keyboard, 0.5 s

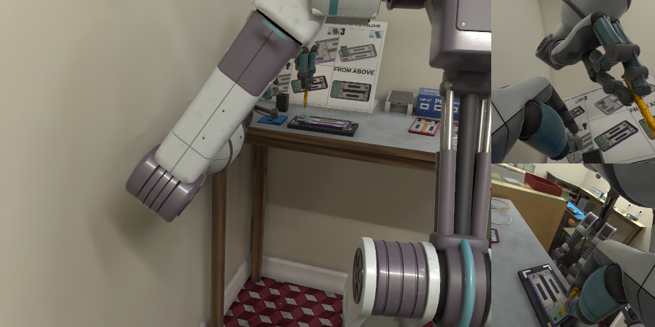R 180 317 1441, 15 99 -7, 28 -11 -95, 0, tips 22 46 153, 25 67 155, 9 56 78. L 96 347 1526, 44 36 82, 4 91 -42, 0, tips 22 -45 154, 25 -71 155, 9 -55 93. Base. Camera 1254, 1 37 93, 100 -3 0

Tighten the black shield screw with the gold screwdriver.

R> d1 e11
